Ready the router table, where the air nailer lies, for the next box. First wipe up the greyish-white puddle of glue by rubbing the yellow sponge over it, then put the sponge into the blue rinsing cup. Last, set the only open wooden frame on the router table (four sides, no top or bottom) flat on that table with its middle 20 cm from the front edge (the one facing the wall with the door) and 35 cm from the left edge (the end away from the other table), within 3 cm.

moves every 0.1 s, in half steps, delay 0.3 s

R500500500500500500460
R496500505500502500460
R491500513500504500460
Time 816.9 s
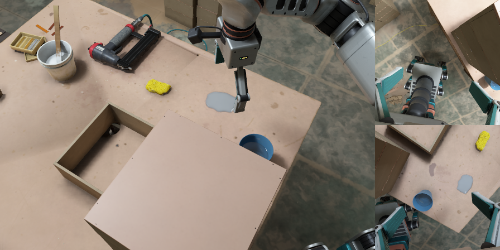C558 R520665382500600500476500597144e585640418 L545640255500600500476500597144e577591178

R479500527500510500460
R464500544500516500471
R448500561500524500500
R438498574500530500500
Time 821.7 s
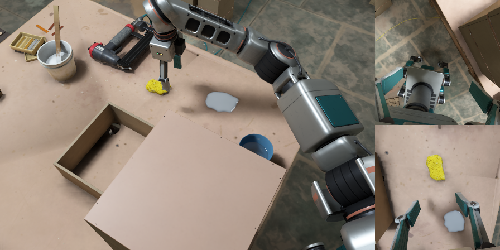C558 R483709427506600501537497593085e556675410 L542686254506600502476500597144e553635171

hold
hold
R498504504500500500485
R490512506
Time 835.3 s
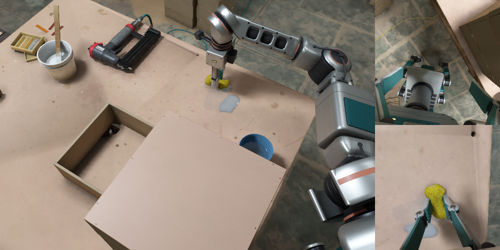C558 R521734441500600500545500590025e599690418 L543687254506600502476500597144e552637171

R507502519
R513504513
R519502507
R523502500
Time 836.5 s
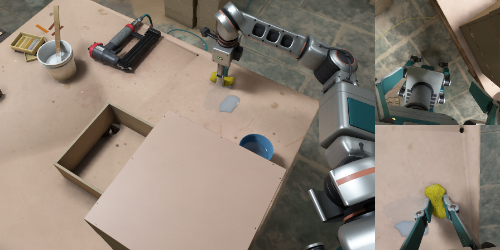C558 R527734444500600500544500590025e603690417 L543687254506600502476500597144e552637171

R520502487
R522502486
R522502486
R522502486
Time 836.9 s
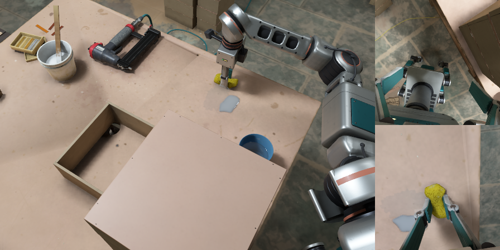C558 R530734442500600500544500590025e607690417 L543687254506600502476500597144e552637171

R522502486
R521502485
R521502485
R521502485
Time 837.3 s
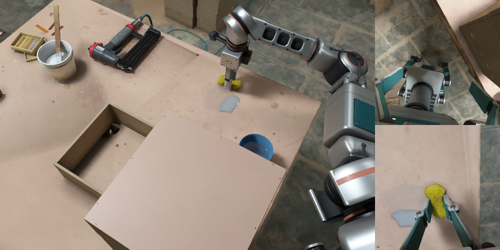C558 R533734440500600500545500590025e611690416 L543687254506600502476500597144e552637171

R522502486
R519502486
R519502486
R515502483
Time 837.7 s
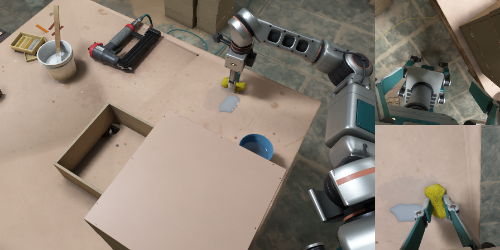C558 R536734438500600500544500590025e614691415 L543687254506600502476500597144e552637171

R511502479
R505502478
R500502477
R495502477
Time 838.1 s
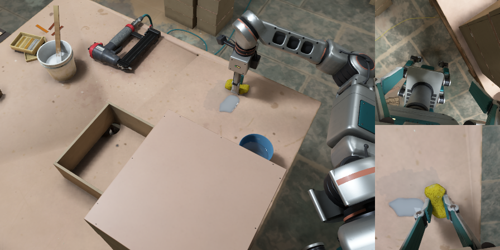C558 R539734435500600500544500590025e618691414 L543687254506600502476500597144e552637171

R492502476
R488502477
R486502478
R486502478
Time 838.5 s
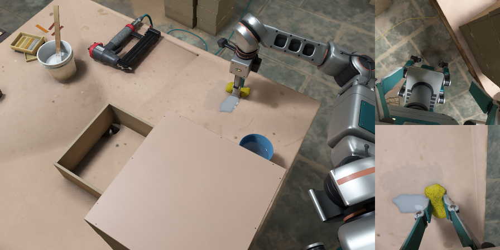C558 R539734432500600500545500590025e619691414 L543687254506600502476500597144e552637171

R486502478
R486502478
R486502478
R486502478
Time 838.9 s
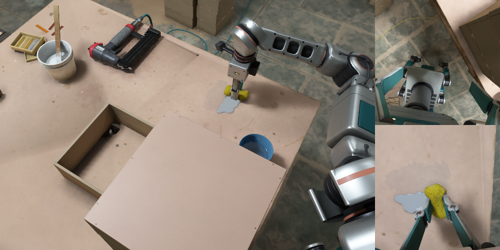C558 R537734428500600500544500590025e617692414 L543687254506600502476500597144e552637171

R486502478
R486502478
R486502478
R486502478
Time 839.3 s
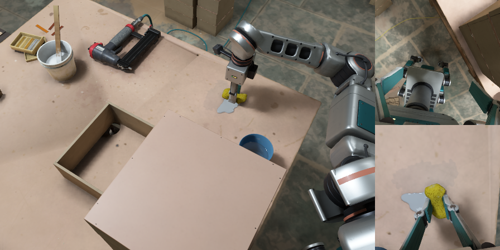C558 R535734425500600500544500590025e616692415 L543687254506600502476500597144e552637171

R486502478
R486502478
R486502478
R486502478
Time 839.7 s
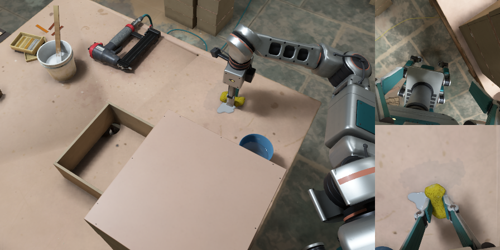C558 R533734422500600500545500590025e614692415 L543687254506600502476500597144e552637171

R486502478
R486502478
R486502478
R486502478
